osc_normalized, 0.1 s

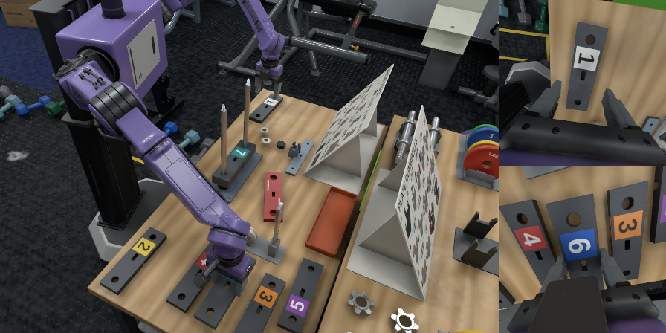R 545 -548 797, 0 0 -100, 96 -28 0, 58. L 489 270 827, 0 0 -100, 95 -30 0, 72. Base. Camera 655 -990 1631, -12 71 -69, 98 21 5

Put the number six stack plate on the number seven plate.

[-0.034, 0.042, 0.112, 0.000, 0.000, 0.000, -0.02, 0.000, 0.000, 0.000, 0.000, 0.000, 0.000, -0.53, 0.000, 0.000, 0.000]
